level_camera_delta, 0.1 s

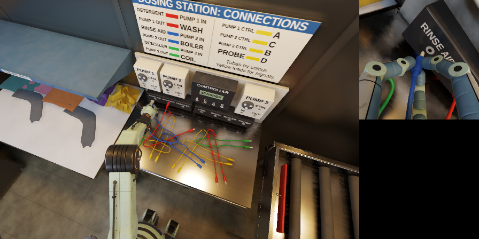R -204 938 632, 9 46 89, 98 -20 0, 11, tips 0 -15 146, 11 6 145, -12 8 146. Base. Camera 1909, -2 88 48, 100 2 0

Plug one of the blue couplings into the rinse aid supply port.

R501500503499509503489t500503498i498499499m504495497 B500500500
